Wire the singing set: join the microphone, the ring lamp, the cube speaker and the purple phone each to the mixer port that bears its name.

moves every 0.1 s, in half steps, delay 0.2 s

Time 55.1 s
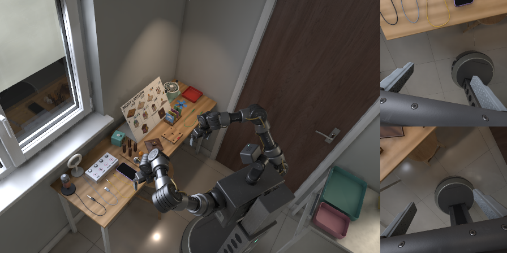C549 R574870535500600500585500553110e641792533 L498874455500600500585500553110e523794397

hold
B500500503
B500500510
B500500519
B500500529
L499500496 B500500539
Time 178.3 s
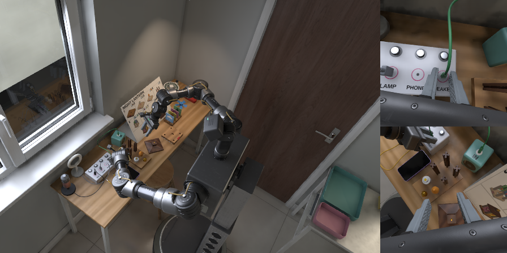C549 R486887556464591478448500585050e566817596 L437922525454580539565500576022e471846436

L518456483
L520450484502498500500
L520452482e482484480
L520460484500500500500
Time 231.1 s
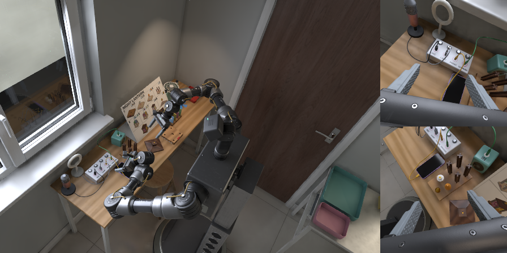C549 R500877550454584470446500584088e584817603 L457882490433571521530499596088e466852412

hold
hold
hold
hold
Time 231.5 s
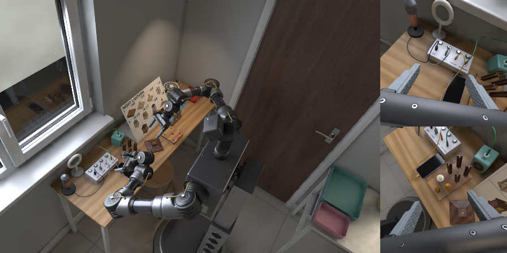C549 R500877550454584470446500584088e584817603 L457882490433571521530500596088e466852412

hold
hold
hold
hold
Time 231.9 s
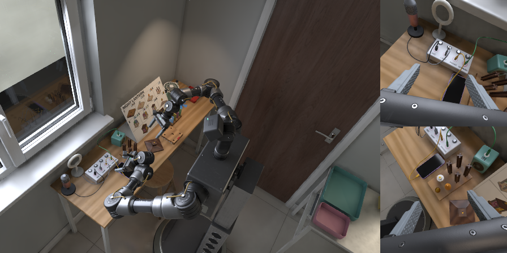C549 R500877550454584470446500584088e584817603 L457882490433571521530500596088e466852412

done
